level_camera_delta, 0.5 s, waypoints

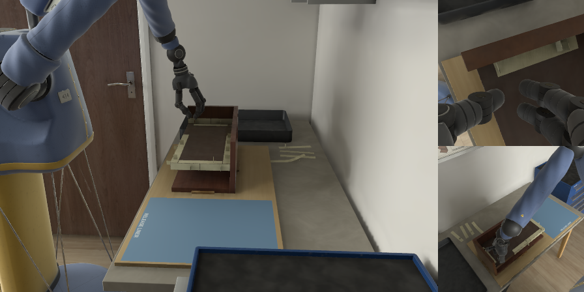R -114 466 1687, 23 97 5, 89 -18 -43, 16, tips 0 -19 176, 15 19 178, -15 19 178. Base. Camera 649, 0 34 94, 100 0 0

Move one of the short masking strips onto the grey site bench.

R500506504500500500498t500502499i500497499m500498499 B500500500
